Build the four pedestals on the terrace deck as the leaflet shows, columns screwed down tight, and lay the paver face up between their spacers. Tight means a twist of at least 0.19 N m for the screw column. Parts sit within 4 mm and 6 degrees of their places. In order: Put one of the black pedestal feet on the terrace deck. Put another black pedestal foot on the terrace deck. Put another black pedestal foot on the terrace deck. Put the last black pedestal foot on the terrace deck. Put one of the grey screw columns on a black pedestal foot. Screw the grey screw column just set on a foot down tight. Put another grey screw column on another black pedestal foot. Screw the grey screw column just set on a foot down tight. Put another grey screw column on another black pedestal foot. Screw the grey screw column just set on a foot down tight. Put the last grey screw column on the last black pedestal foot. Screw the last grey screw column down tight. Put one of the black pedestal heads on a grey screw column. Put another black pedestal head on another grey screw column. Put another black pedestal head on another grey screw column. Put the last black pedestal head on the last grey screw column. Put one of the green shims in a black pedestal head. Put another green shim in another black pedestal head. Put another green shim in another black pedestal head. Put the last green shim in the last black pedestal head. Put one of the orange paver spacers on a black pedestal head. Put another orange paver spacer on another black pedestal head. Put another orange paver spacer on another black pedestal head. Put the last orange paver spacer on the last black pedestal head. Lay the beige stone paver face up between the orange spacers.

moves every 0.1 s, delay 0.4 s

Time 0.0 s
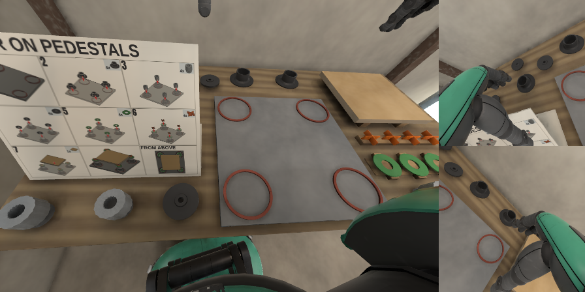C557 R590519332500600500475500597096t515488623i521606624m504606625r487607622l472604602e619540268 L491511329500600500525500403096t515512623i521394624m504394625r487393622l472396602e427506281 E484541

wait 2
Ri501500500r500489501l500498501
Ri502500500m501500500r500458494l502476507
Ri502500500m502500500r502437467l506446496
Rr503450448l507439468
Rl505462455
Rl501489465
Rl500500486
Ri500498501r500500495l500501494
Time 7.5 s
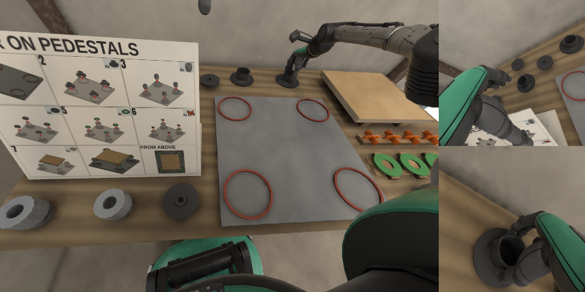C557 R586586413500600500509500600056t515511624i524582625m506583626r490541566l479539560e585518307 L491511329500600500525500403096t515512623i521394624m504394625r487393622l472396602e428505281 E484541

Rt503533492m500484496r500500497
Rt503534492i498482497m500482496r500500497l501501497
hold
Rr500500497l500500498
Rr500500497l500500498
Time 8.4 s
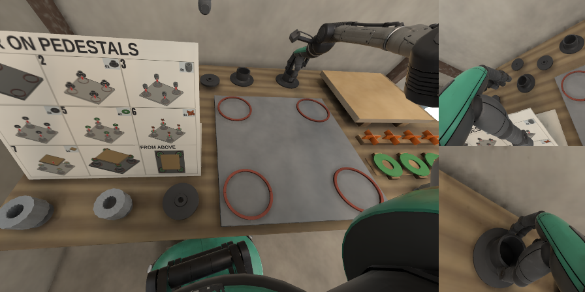C557 R586586413500600500509500600051t515514624i524579625m506580625r491540560l479540554e585518307 L491511329500600500525500403096t515512623i521394624m504394625r487393622l472396602e428505281 E484541

R501475497m500483496r500501499l500501499
R501472495
R502474488500499500500
R504479481500497500500t502534491i499483497r500501499
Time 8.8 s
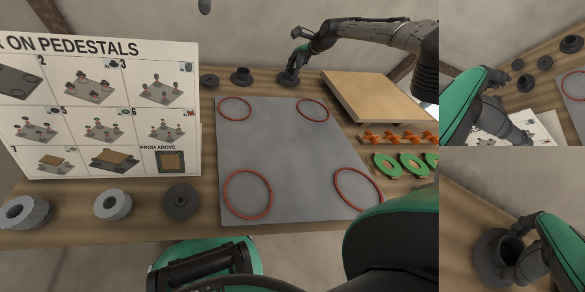C557 R586582413500600500509500600051t515514624i524579625m506580625r490541557l479540552e585516306 L491511329500600500525500403096t515512623i521394624m504394625r487393622l472396602e427505281 E484541

R506486472500495500500
R507493465500493500500
R507497462499492500500e534492467
R508499462499492500500
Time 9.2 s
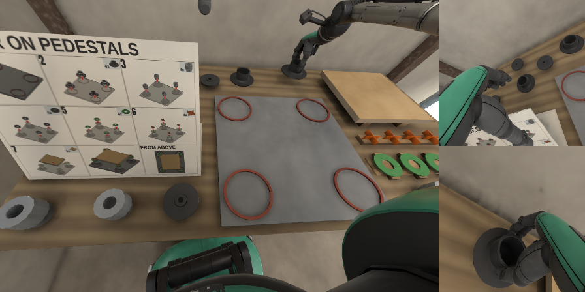C557 R587572409500600500508500600051t515514624i524579625m506580625r490542556l478541551e589510302 L491511329500600500525500403096t515512623i521394624m504394625r487393622l472396602e428505281 E484541

R507499461500492500500
R507502460499492500500
R507499461499492501500
R509498460499492501500
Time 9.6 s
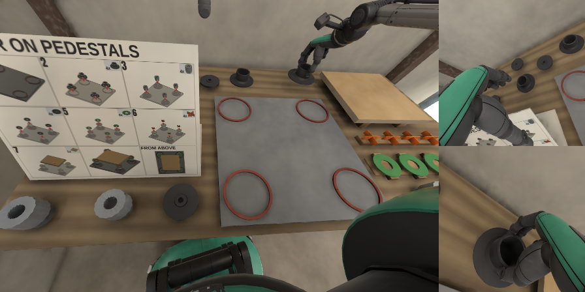C556 R590570395500600500498500600051t515514624i525579625m506581625r490543556l478541551e602506290 L491512329500600500525500403096t515512623i521394624m504394625r487393622l472396602e427506281 E484541

R507499460499492500500e521571466
R505500462499492500500
R505504467499493500500
R505506473499495500500
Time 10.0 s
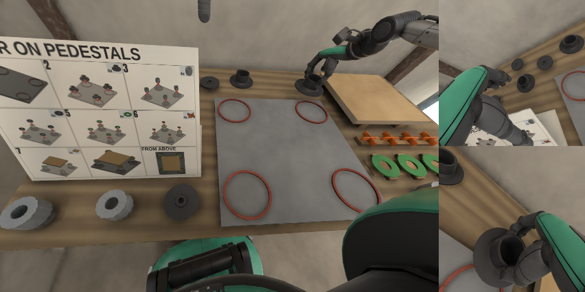C556 R593570379500600501486499599051t515514624i525579625m506581626r490543556l478541551e616513275 L491513329500600500525500403096t515512623i521394624m504394625r487393622l472396602e427506281 E484541

R504512481
R503515490
R502513496
R502509498
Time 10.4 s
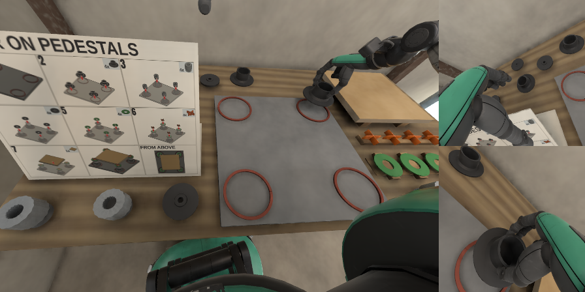C557 R595570363499600501476498597051t515514624i525579625m506581626r490543556l478541551e621542261 L491511329500600500525500403096t515512623i521394624m504394625r487393622l472396602e427505281 E484541

hold
hold
R500499499
hold
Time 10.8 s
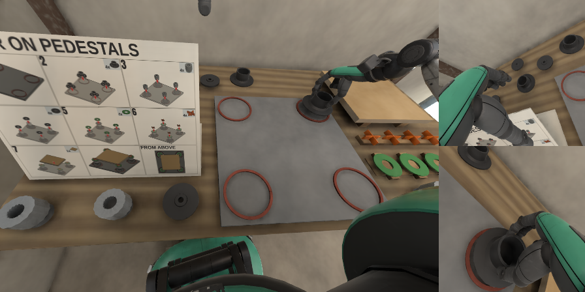C557 R596575360499600500475500597051t515514624i525579625m506581626r490543556l478541551e620550258 L491511329500600500525500403096t515512623i521394624m504394625r487393622l472396602e427505281 E484541

hold
R500500500
R500502501
R500504502
R499506503
R499508502
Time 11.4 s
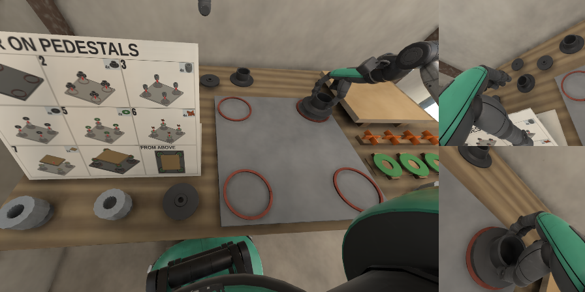C557 R596576359500600500475500597051t515514624i525579625m506581626r490543556l478541551e620551257 L491511329500600500525500403096t515512623i521394624m504394625r487393622l472396602e427505281 E484541

R499509501
R500509501
R500507500
R501504500
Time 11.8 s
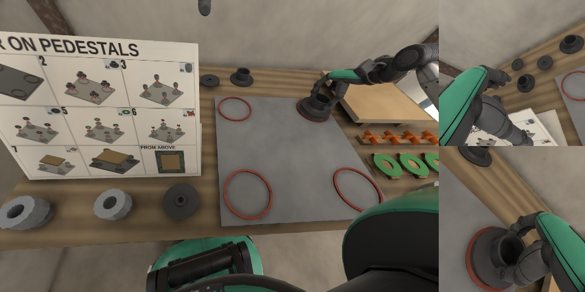C557 R596578360500600500475500597051t515514624i525579625m506581626r490543556l478541551e620550257 L491511329500600500525500403096t515512623i521394624m504394625r487393622l472396602e427505281 E484541

R501504500
hold
hold
R501504500
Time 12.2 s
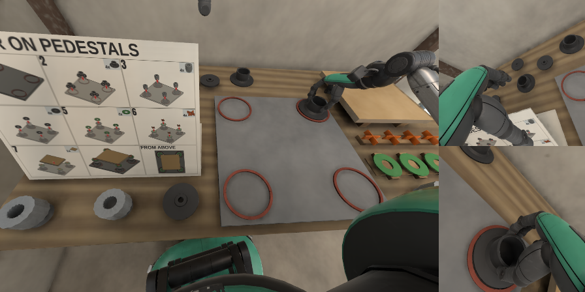C557 R596581361500600500475500597051t515514624i525579625m506580625r490543556l478541551e620551257 L491511329500600500525500403096t515512623i521394624m504394625r487393622l472396602e427505281 E484541

R501505500
R501506500
hold
R501507500
hold
Rt503534491
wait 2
R501506500
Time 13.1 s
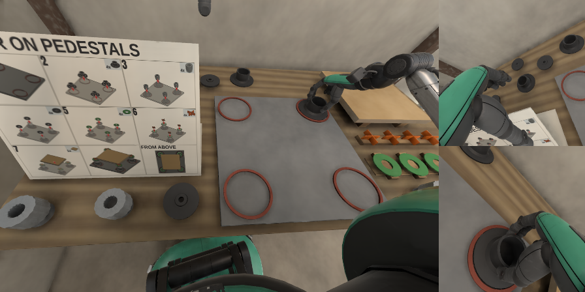C556 R596582361500600501475499597051t515514624i525579625m506580625r490543556l478541551e620552257 L491511329500600500525500403096t515512623i521394624m504394625r487393622l472396602e428506281 E484541

R501504500
R501502500
R501500501
R501498500
R501497500
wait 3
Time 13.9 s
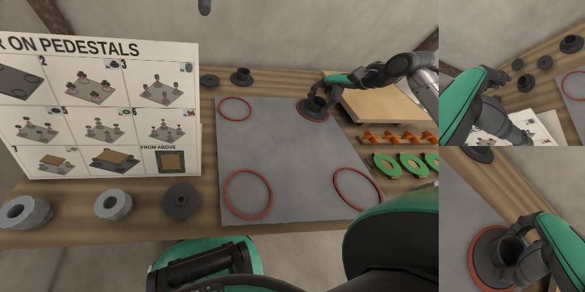C557 R596581361500600500475500597051t516514624i525579625m507580625r490543556l478541551e620551257 L491511329500600500525500403096t515512623i521394624m504394625r487393622l472396602e427505281 E484541

hold
R499500500
R499502499
R499502499
R499502499
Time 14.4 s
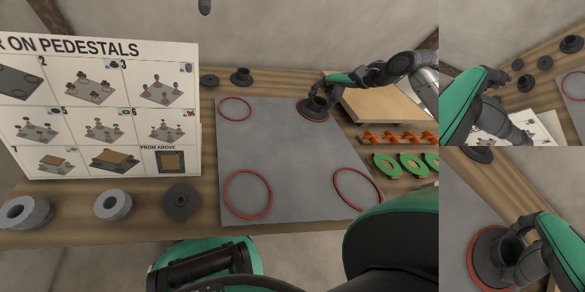C557 R596581361500600500475500597051t516514624i525579625m506580625r490543556l478541551e620551257 L491511329500600500525500403096t515512623i521394624m504394625r487393622l472396602e427505281 E484541

hold
hold
R500501500t502526495i498488498m500487497
Rt501509499i499496499m500496499
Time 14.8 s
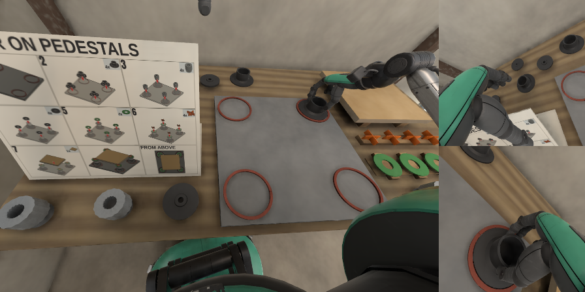C557 R595582360500600500475500597051t516514624i525579625m506580625r490543556l478541551e620551257 L491511329500600500525500403096t515512623i521394624m504394625r487393622l472396602e427505281 E484541

Rt500499500i500501500m500501500
Rt500499500i500501500m500501500
Rt500499500i500501500m500502500
Rt500499500i500502500m500502500
Rt500494500i500505500m500505500r500499501l500499501
Rt500489500i500511500m500510500r500497503l501498503
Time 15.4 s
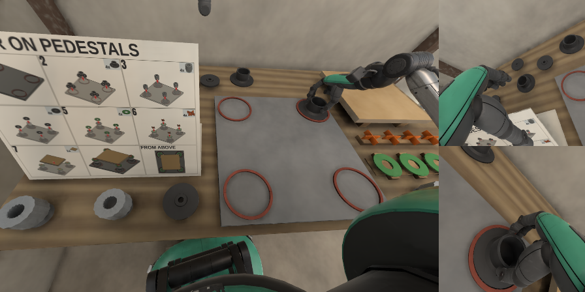C557 R595582361500600500475500597054t516512624i525581625m506582625r490543556l478541551e620551257 L491511329500600500525500403096t515512623i521394624m504394625r487393622l472396602e427505281 E484541

Rt499486500i499514500m500514500r500498506l500498505
Rt499491500i499510500m500510500
Rm500504500r500500503l500500502
Rr500500502l501500502
